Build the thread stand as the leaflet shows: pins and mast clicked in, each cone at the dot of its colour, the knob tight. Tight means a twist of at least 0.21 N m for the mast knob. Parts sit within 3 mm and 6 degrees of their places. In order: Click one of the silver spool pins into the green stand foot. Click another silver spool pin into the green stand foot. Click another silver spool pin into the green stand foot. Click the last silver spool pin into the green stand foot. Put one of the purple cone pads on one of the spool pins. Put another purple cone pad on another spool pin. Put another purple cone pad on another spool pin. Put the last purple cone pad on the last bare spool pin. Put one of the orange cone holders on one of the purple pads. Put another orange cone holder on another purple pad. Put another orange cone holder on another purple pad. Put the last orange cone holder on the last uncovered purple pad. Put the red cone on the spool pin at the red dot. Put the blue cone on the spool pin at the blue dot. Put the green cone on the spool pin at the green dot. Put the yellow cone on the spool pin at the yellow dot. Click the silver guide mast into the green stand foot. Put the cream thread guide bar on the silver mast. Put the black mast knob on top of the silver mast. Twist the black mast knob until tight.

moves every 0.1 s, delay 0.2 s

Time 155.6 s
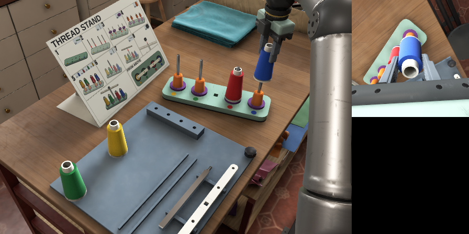C542 R570639468501600500541500409043e569564378

R500537499
R500530499
R500523500
R500515500
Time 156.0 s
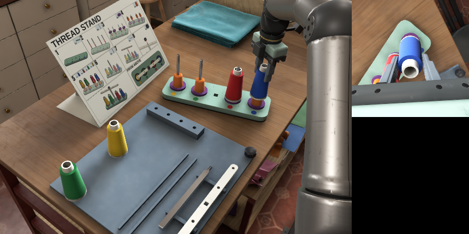C542 R570656468501600500541500409043e569568382

R500508500
R500504500
R500502500
R500501500
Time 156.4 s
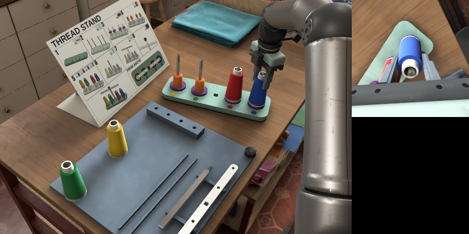C542 R570662468501600500541500409043e569570384

hold
hold
R500500500500500500521
hold
hold
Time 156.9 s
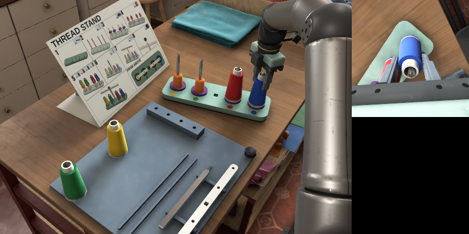C542 R570663468501600500541500409043e569570384

hold
R500497500
R500490500
R498480499
R495469496500499500500
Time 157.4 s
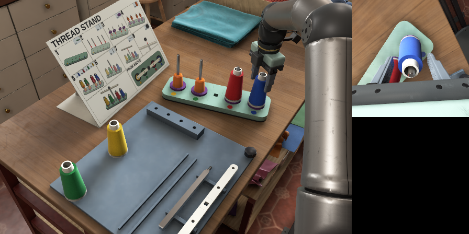C542 R570662468501600500541500409064e569570384

R488466492500498500500
R479471487500498499500
R469479481500497498500
R462486476501496498500
